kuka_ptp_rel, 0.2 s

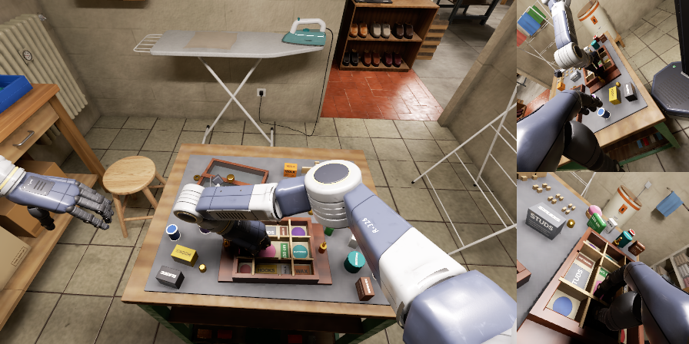R joints -14 69 -102 52 73 -109 170, 433 -21 47, -1 -8 -100, -18 -98 8, 9, tips 15 36 125, 24 59 126, 6 61 125, -10 42 56, -22 42 51. L joints 70 68 -68 75 101 -104 -86, 430 364 211, 0 0 -100, 3 100 0, 96, tips 15 12 123, 21 -106 124, 4 -106 125, -13 -107 122, -28 -104 102. Torso joints 676. Base. Camera 113 -5 696, 67 -6 -74, -9 -100 0

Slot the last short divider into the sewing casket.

R: GRIP(12.4)
R: SET_thumb({thumb_x 0.2, thumb_y 1.1, thumb_z 0.0})
R: SET_middle({middle_x 0.0, middle_y -3.1, middle_z 0.0})
R: SET_ring({ring_x 0.0, ring_y -1.3, ring_z 4.3})
R: SET_little({little_x -0.1, little_y -0.2, little_z 2.2})
